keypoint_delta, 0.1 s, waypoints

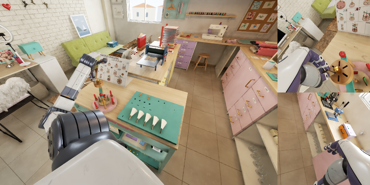R 446 298 104, 0 100 0, 93 0 38, 96, tips 15 -12 123, 21 106 124, 4 106 125, -13 107 122, -28 104 102. L -341 436 624, -5 100 4, 63 6 -78, 0, tips 15 -40 124, 24 -53 125, 6 -54 125, -10 -43 56, -22 -41 51. Head 51 42. Camera 721, 0 67 74, 100 0 0

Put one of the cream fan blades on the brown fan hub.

R500500501 L502501501498499499498499499t502482492i497510496m499509496r500500500l501501502 E495500
